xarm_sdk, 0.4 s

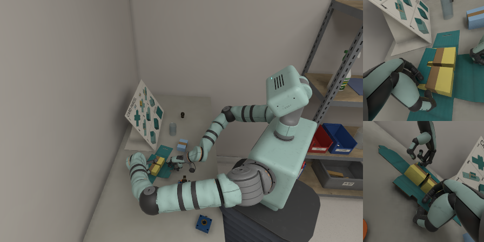R 459 90 8, 21 17 -96, 93 27 25, 4, tips 15 28 90, 15 52 91, 5 36 62. L 543 193 35, -26 -21 -94, -86 49 13, 15, tips 14 -20 90, 14 -59 92, 6 -37 63. Base. Camera -22 689 958, 46 -64 -62, -80 -60 3
right.set_servo_cartesian([458.6, 90.1, 7.5, 165.7, -5.8, 107.4])
right.set_gripper_position(44)
right.move_thumb(15.1, 27.5, 89.9)
right.move_index(15.0, 52.2, 91.5)
right.move_middle(5.3, 36.4, 62.4)
left.set_servo_cartesian([543.0, 192.6, 34.7, 172.4, -18.1, -117.4])
left.set_gripper_position(161)
left.move_thumb(14.1, -20.0, 90.4)
left.move_index(13.9, -58.9, 92.0)
left.move_middle(5.7, -36.8, 62.6)
base.move(0.0, 0.0, 0.0)

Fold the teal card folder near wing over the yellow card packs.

right.set_servo_cartesian([470.3, 93.5, 12.2, 165.7, -5.9, 107.3])
right.set_gripper_position(46)
right.move_thumb(14.9, 27.0, 90.3)
right.move_index(15.3, 52.4, 92.1)
right.move_middle(5.3, 36.5, 63.2)
left.set_servo_cartesian([541.8, 193.0, 29.0, 171.4, -18.0, -117.1])
left.set_gripper_position(202)
left.move_thumb(14.1, -19.9, 90.4)
left.move_index(12.9, -65.3, 94.1)
left.move_middle(5.7, -36.8, 62.7)
